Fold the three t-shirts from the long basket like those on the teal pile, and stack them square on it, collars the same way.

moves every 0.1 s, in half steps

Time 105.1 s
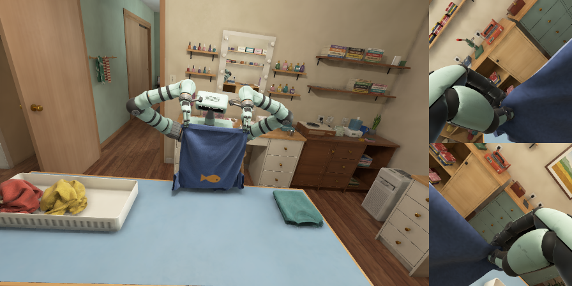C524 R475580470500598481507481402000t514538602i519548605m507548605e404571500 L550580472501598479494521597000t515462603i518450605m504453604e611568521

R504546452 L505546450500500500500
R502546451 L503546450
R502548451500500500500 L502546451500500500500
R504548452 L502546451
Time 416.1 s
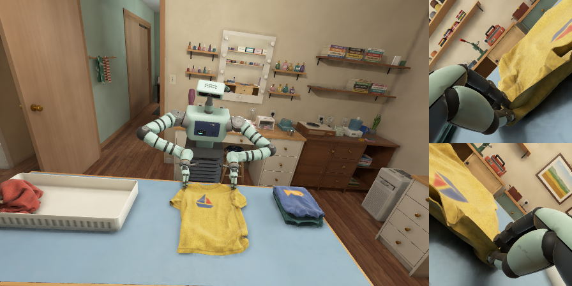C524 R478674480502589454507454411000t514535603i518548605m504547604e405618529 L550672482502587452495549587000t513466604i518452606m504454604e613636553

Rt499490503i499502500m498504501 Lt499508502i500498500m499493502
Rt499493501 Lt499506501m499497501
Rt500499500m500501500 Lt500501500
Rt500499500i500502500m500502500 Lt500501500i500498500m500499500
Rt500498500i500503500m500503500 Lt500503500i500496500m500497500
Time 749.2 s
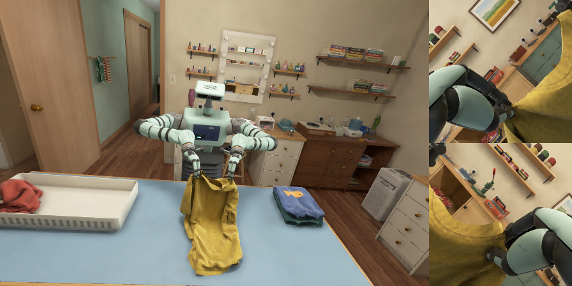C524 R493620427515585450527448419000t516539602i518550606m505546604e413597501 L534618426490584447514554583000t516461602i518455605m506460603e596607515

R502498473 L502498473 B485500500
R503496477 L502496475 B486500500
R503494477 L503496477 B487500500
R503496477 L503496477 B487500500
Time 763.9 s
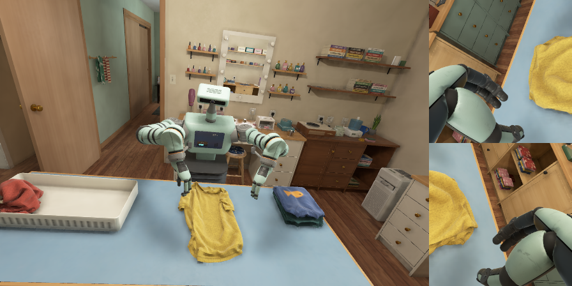C524 R481619404488599510560516422035t513515604i518563606m503563605e427593468 L558621404506599511548488587036t513485604i518436605m504436605e596599481

R507550488487478499500 L484576476487528506500i500499500m500499500
R507550488487478499500 L481574477485528505500i500498500m500499500
R506550490487476499500 L482572480486528503500i500499500m500499500
R506548491487476499500 L481572482486528503500t500501500i500498500m500498500
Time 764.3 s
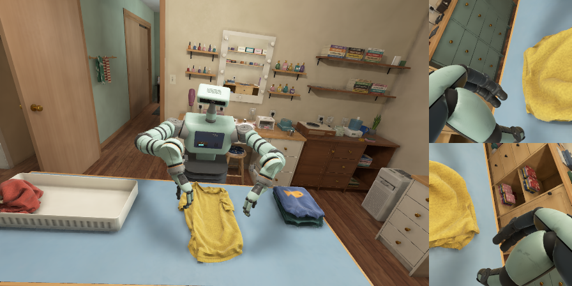C524 R482631400487599499574509433035t513515604i518563606m503563605e425603467 L553638397504600500567498575039t513486604i518435605m504435605e595612480

R504548491487478499500 L484572481483526504500i500499500
R504548489488478497500 L485572479485526505500t500502500i500499500
R505550487486476498500 L485572479485528505500i500499500
R504546489487478499500 L484570481486526503500
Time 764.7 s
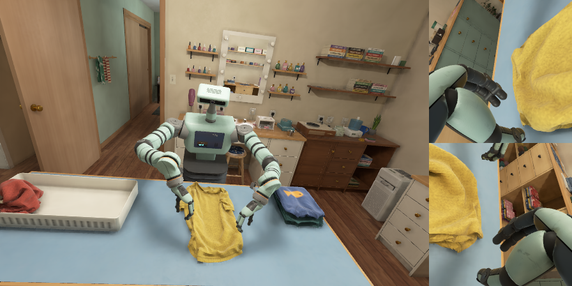C524 R483643396489598486585502447035t513515604i518563606m503563605e425612468 L549655391499599488581508559042t513488604i518434605m504434605e591624480

R501526496494488500500 L489554489491514501500
L494536498496504500500
R500496504498500499500 L497526501
L499528502
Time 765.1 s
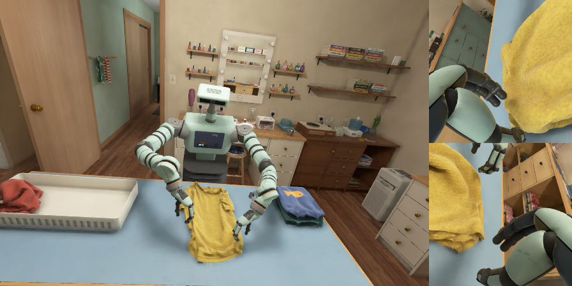C524 R483646396490598484586500449035t513515604i518563606m503563605e425615468 L548664389498599485583509555042t513488604i518433605m504434605e587629480

R499496502 L500530500
L497528501
L497528501
L497526501
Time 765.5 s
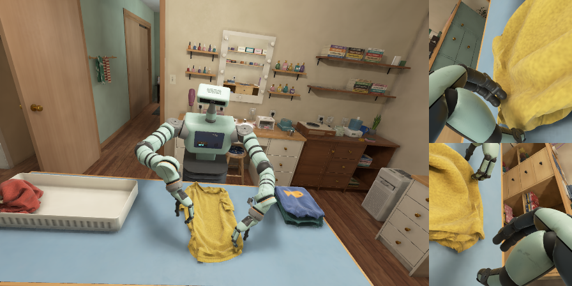C524 R483646395490598484586500449035t513515604i518563606m503563605e425615468 L547672388498599485583509555042t513488604i518433605m504434605e585632480

L499514504
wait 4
R500496504
L500494504
hold
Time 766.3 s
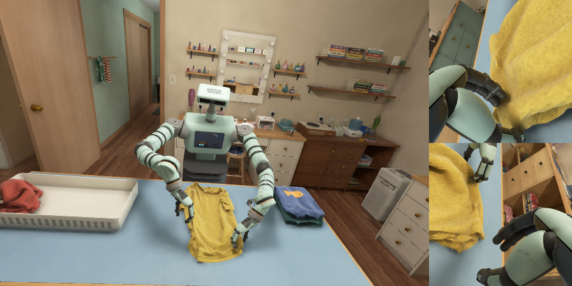C524 R483645396490598484586500449035t513515604i518563606m503563605e424615468 L547673389499599485583509555042t513488604i518433605m504434605e585633480

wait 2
Lt500499500m500501500
Lt501485498i500509499m500505499
Lt502471493i499518497m500510498
Lt503465487i499523494m500513496
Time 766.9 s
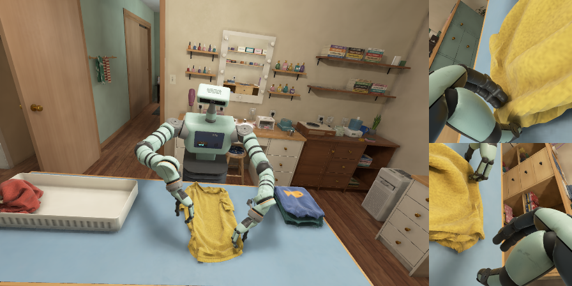C524 R483645396490598484586500449035t513515604i518563606m503563605e424615468 L547673389499599485583509555022t513475603i517442604m504438605e585633480

Lt503471487i500521493m500514496
Lt501488496i500511497m500509498
Lt501492498i500510497m500505500
Lt500496500i499509498m500502501
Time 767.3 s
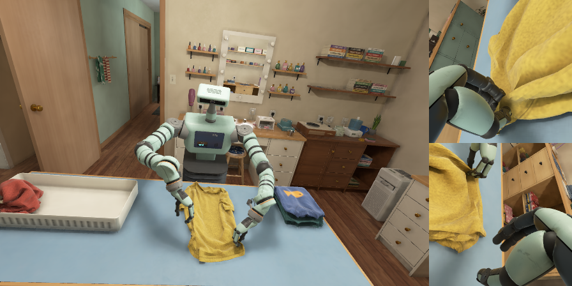C524 R483645396490598484586500449035t513515604i518563606m503563605e424615468 L547673389499599485583509555000t514460599i518449604m503450603e585633480

Lt501490496i499513495m500505499
Lt501493497i499512496m500505499
Lt502483490i499519491m501509497
Lt503479487i499522489m501510496
Lt504477485i499524488m501510495
Lt503476485m500510495
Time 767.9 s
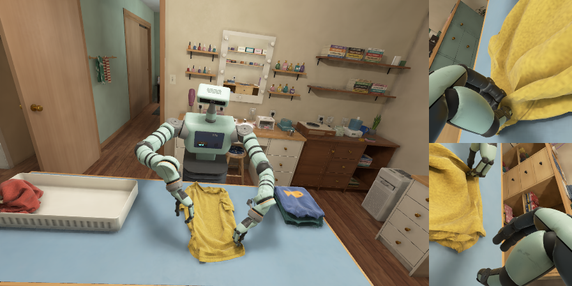C524 R483645396490598484586500449035t513515604i518563606m503563605e424615468 L547673389499599485583509555000t514460600i518450604m505452603e585633480

Li498525487m500511495
Lt504475484
Li499526487m500512495
hold
Lt504474483i498527486m499512494
Lt504473482m499512494
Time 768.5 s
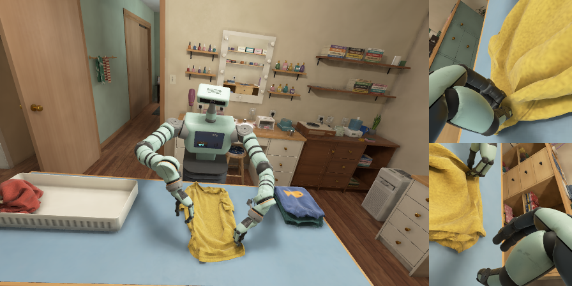C524 R483645396490598484586500449035t513515604i518563606m503563605e424615468 L547673389499599485583509555000t514460600i518450605m503454604e585633480

hold
Lt504473482i498528485
hold
hold
L499484504t504472481m503511494
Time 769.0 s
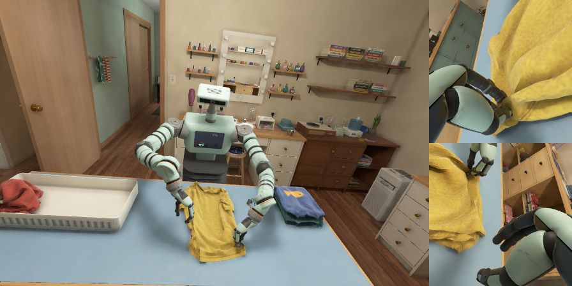C524 R483645396490598484586500449035t513515604i518563606m503563605e424615468 L547673389499599485583509555000t514460601i518450606m501456604e585633480

L498468506498500499500
L498458506
L498454506497500501500
L496454505496500500500
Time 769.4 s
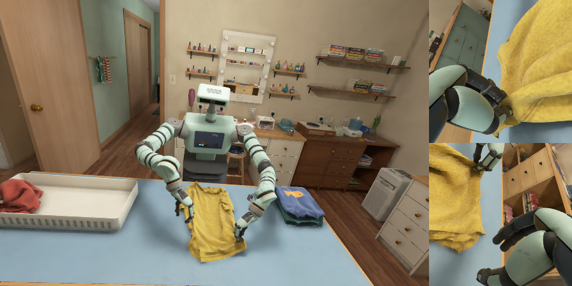C524 R483645396490598484586500449035t513515604i518563606m503563605e424615468 L547665389498599484583510555000t515460601i519450606m504456604e587630480

L497456503
L497456503498500499500
L497456503496500500500
L497458503
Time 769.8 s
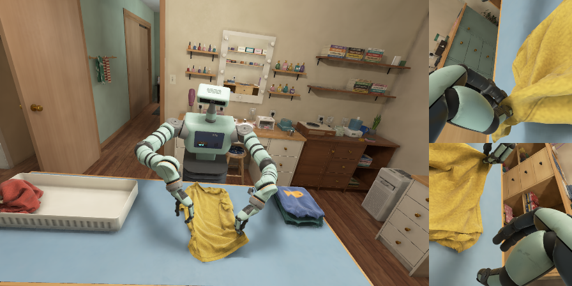C524 R483645395490598484586500449035t513515604i518563606m503563605e424615468 L546656389499598481583511555000t515460601i519450606m504456604e588627479

L496456505498500499500
L496456505497500501500
L497456503496500500500
L497468501
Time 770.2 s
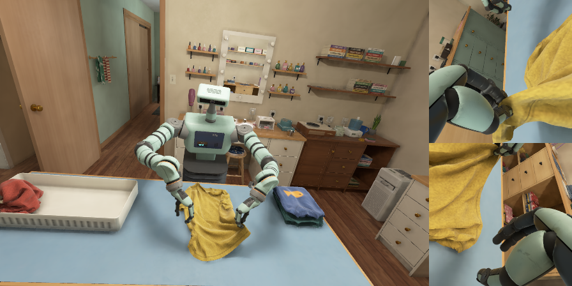C524 R483645396490598484586500449035t513515604i518563606m503563605e424615468 L545646389499598479583513555000t515460601i519450606m504456604e589623479

L499486504
hold
hold
L501496503
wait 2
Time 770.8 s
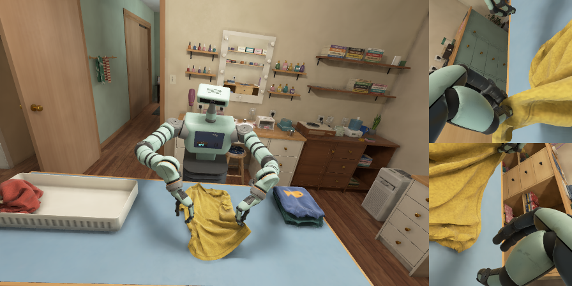C524 R483645396490598484586500449035t513515604i518563606m503563605e424615468 L545645389499598479583513555000t515460601i519450606m504456604e589622479

hold
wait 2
R511518494t500501500m500499500
R522540483503500499500i500499500
R527548481
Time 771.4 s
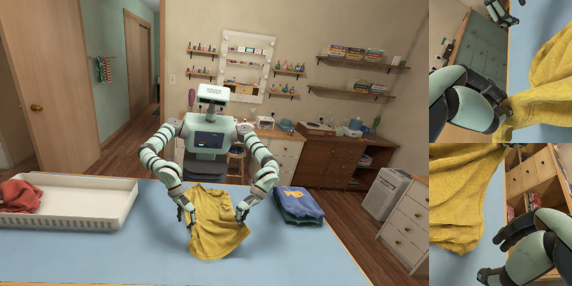C524 R486652393491599486586501449034t513516604i518562606m503563605e429617467 L545645389499598479583513555000t515460601i519450606m504456604e589622479

R527548481503500499500
R525548482t500501500m500499500
R524548484501500498500
R516542492
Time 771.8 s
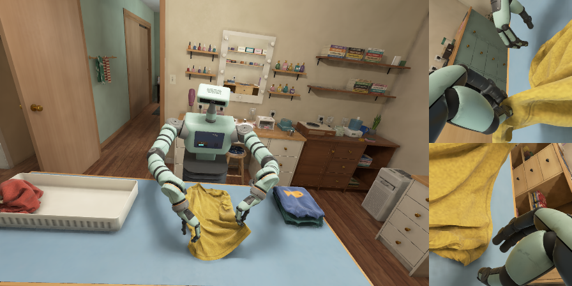C524 R491663388492599488586501450033t513517604i518562606m503562605e440621466 L545645389499598479583513555000t515459601i519450606m504456604e589622479

R507536499
R502536501
R502536501
R501526503
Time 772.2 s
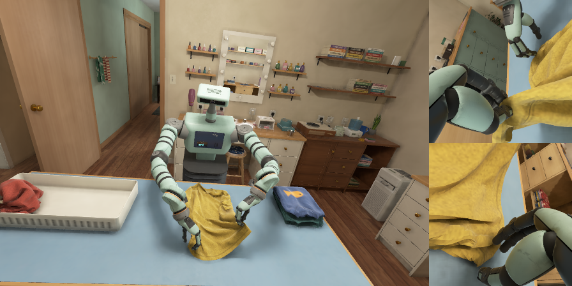C524 R492672387492599487586501450033t513517604i518562606m503562605e444625466 L545645389499598479583513555000t515460601i519450606m504456604e589622479

R500516504
R500514504
R500512504
R498506506
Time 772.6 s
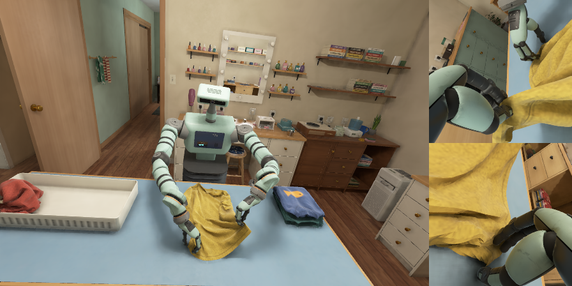C524 R492675387492599487586500450032t513517604i518562605m503562605e446626467 L545645389499598479583513555000t515459601i519450606m504456604e589622479

hold
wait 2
Ri500499500
Rt500509499i500494499m500497499
Rt500502500i500497500m500498500
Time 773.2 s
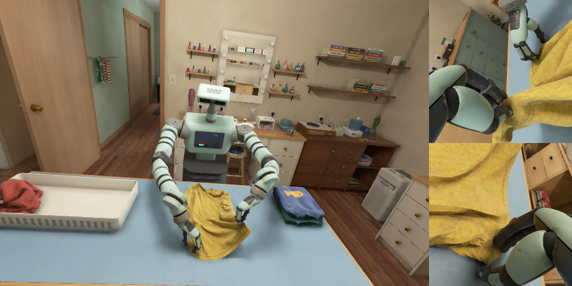C524 R492675387492599487586500450027t513520604i518560605m503560605e445627467 L545645389499598479583513555000t515459601i519450606m504456604e589622479

Rt500507499i500494499m500497499
Rt501512497i500491498m500495499
Rt501511497i500492498
Rt501516495i500489497m500493499
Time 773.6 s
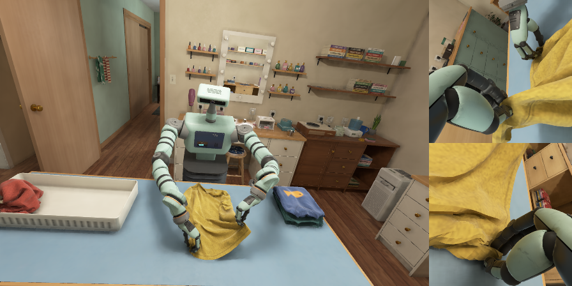C524 R492675387492599487586500450010t514531602i518551603m503555604e445627467 L545645389499598479583513555000t515459601i519450606m504456604e589622479

Rt502517493i499488496m501492498
Rt503524487i499483492m501489496
Rt502520490i499485494m500492497
Rt504524486i500481491m500492497
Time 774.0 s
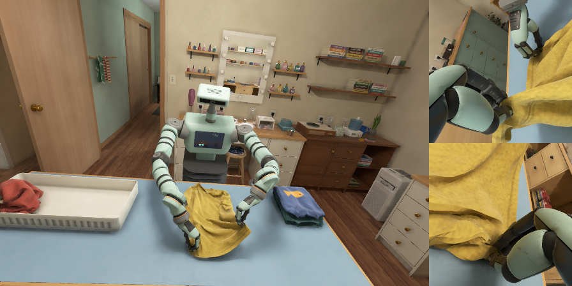C524 R492676387492599487586501450000t513537600i515549603m504547602e445627467 L545645389499598479583513555000t515459601i519450606m504456604e589622479

Ri501480491
Rt505526484i501477489m500492497
Rm500492497
Rt504527483i498476488
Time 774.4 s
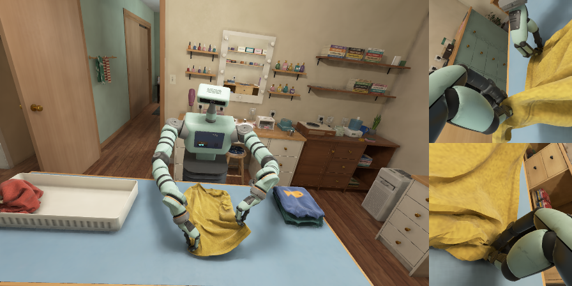C524 R492675387492599487586501450000t514537601i517549604m503544602e445627467 L545645389499598479583513555000t515459601i519450606m504456604e589622479

Rt504528482i499475488m501492497
Ri499475487m501492497
Rt504530481i498475486m501491496
Ri498474486
Rt504531480
Rm500491495
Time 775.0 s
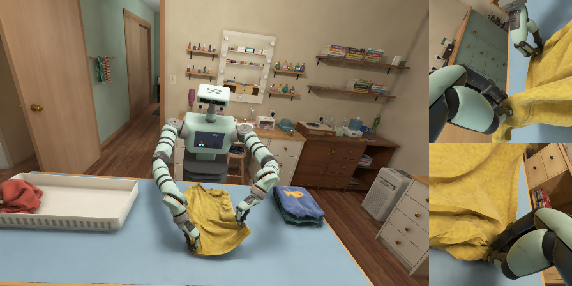C524 R492675387492599487586500450000t514537602i518547605m504543603e445626467 L545645389499598479583513555000t515459601i519450606m504456604e589622479

Rm500490495
Rt504532479i498473485
hold
hold
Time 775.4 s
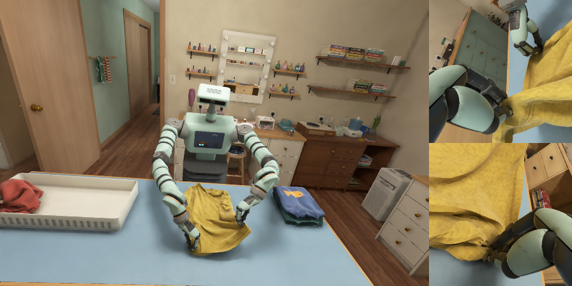C524 R492675387492599487586500450000t514537602i518547605m502541603e445626467 L545645389499598479583513555000t515459601i519450606m504456604e589622479

R498482506t504533478i498472484m502491495
R498466506
R497458507
R499458508
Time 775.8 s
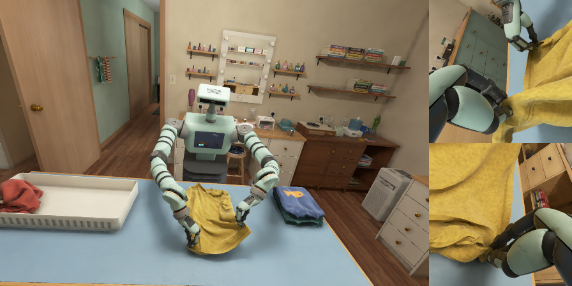C524 R492669388492599487586501450000t514537602i518548606m503541603e443625466 L545645389499598479583513555000t515459601i519450606m504456604e589622479

R498458506
R498460506
R500476506
hold
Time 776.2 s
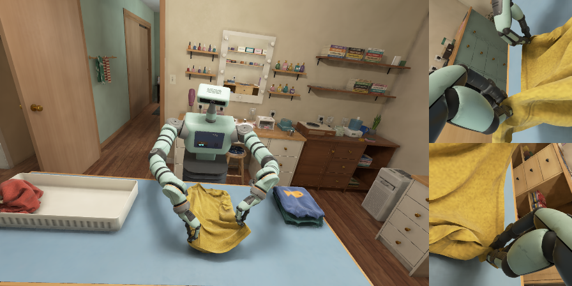C524 R492663388492599487586501450000t514537602i518548606m503541603e442622466 L545645389499598479583513555000t515459601i519450606m504456604e589622479

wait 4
R498494506
hold
hold
hold
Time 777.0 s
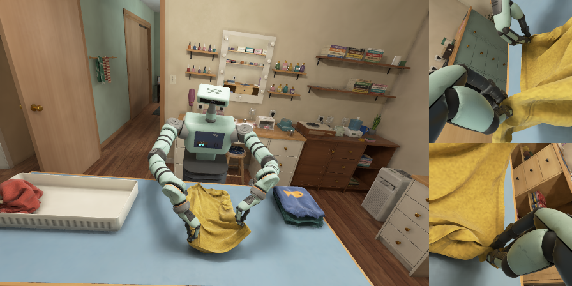C524 R492663388492599487586501450000t514537602i518548606m503541603e441622466 L545645389499598479583513555000t515459601i519450606m504456604e589622479

R494474515503510497500e483486500 L502490512506488502500
R488450523507520494500 L503482519512476503500
R485440526507522494500 L504478521512472503500
R485440526507522494500 L507478520511472504500
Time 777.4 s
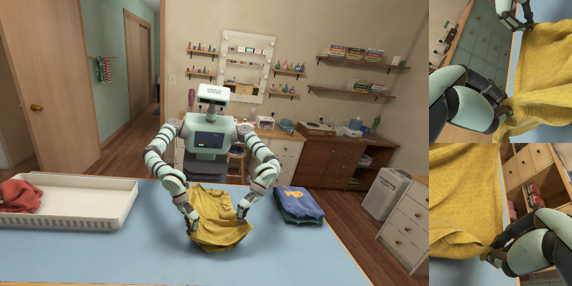C524 R490654392494599491580500440000t514537602i518548606m503541602e434618466 L546643392500599485574510567000t515459601i519450606m504456604e592621479

R485442526507522494500 L508480518513472505500
R486442524509522495500 L508480518514472503500
R486440524509522495500 L507480520514474503500e508476501
R485440526507522494500 L506478522514474503500
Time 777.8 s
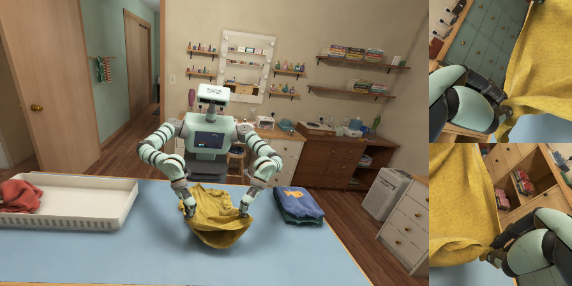C524 R488642397497600498568500427000t514538602i518548606m503541602e426611467 L548640397499600495557505582000t515459601i519450606m504456604e595617480

R484444534504522495500 L506464533507474503500
R485446543503522499500 L506452543502476501500
R484446545502522501500 L507448548502478501500
R484446545500522500500 L507446548502478501500
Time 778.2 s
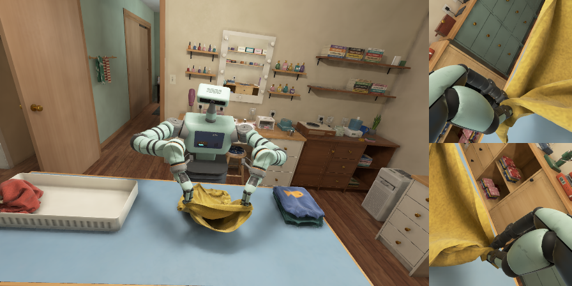C524 R485630406499600499554500416000t514538602i518548606m503541602e418604470 L550631406498600498541503591000t515459601i519450606m504456604e601611483

R483448547500522500500 L507446548500478500500
R484448545502522501500 L507446548500480500500
R484448545502522501500 L507446548502480501500
R485450542502520501500 L505450545502480501500
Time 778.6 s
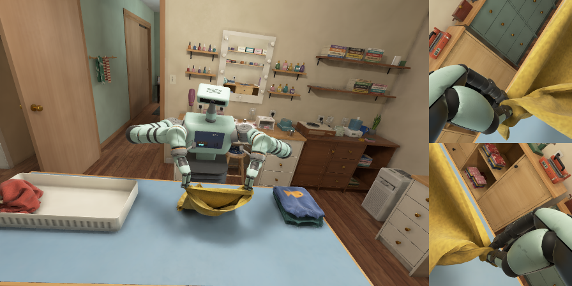C524 R482619416499600500539500408000t514538602i518548606m503541602e412595474 L552620416498600498525503597000t515459601i519450606m504456604e607602487

R491468527502512501500 L503468529501486498500
hold
R500498500500500500500 L500496500502500501500
R500498500
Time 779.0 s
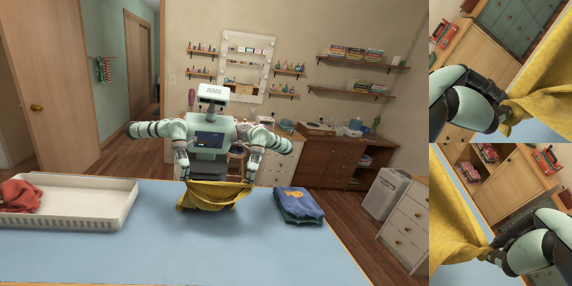C524 R481615419499600500534501406000t514538602i518548606m503541602e411592475 L553616420498600498519502598000t515459601i519450606m504456604e608599488

hold
hold
hold
hold
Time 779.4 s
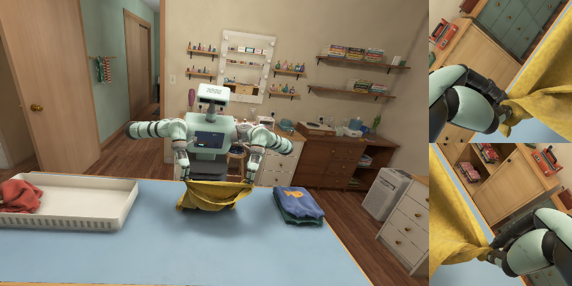C524 R481615419499600500534500406000t514538602i518548606m503541602e411592475 L553616420498600498519502598000t515459601i519450606m504456604e608599488

hold
hold
hold
hold
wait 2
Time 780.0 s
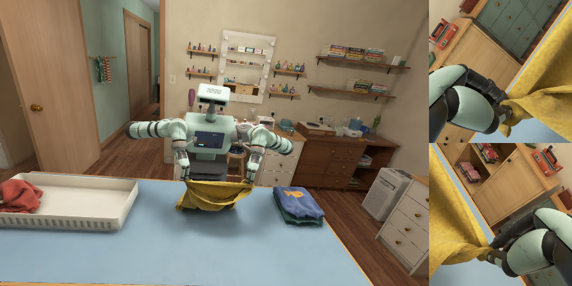C524 R481615419499600500534500406000t514538602i518548606m503541602e411592475 L553616420498600498519502598000t515459601i519450606m504456604e608599488

R496478531500502500500 L500478532500498500500
R491458559 L499458562
R490450572500504500500 L499450573500496500500
R490450574i497471483 L499450573
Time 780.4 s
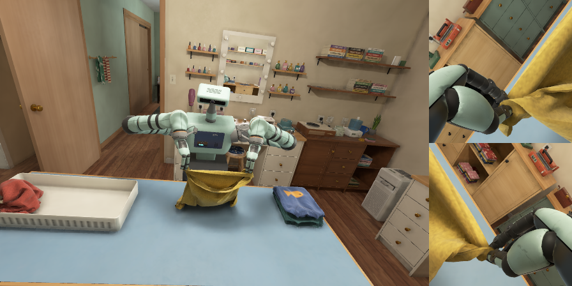C524 R479607431499600499532500405000t514538602i518548606m503541602e407587479 L552608432498600497517503599000t515459601i519450606m504456604e611593492

R489452569502502501500 L499452571501496498500
R491452565502504501500 L499454566
R490452567502504501500 L499454566502498501500
R492450568500504500500t504532478 L498450568502496501500
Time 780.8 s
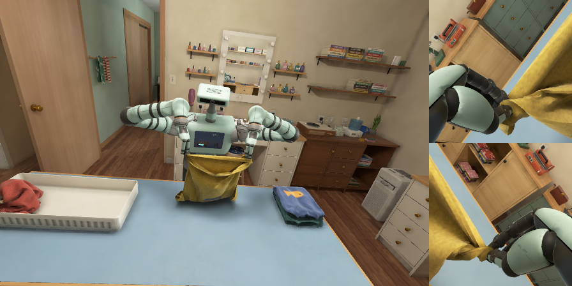C524 R477598446499600500529500404000t515538602i519548606m503541603e403578485 L552598447498600497515503599000t515459601i519450606m504456604e615584499

R493444566496500499500m502491495 L497444566497498501500
R492438563494498498500 L498440564493502501500
R491436561493496497500i497473484 L497438561493504501500i497528484
R491434561493496497500 L498436559493504501500e502472522
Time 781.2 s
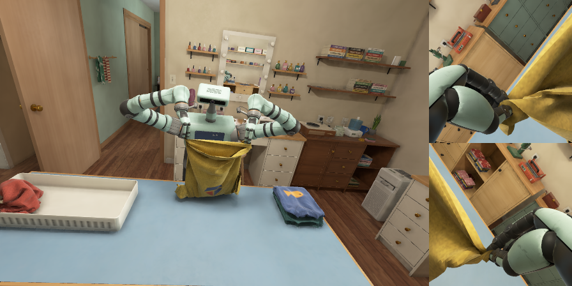C524 R476585459501600494531494405000t513540602i518545605m503540603e400571492 L552586460497600492516509598000t515459601i519450606m504456604e617575506

R493436560493496497500i497473484 L498436559491504501500
R494436558493496497500t506530479 L498438559491504501500
R499498502500500500500 L499496502500500500500
Rm502490495
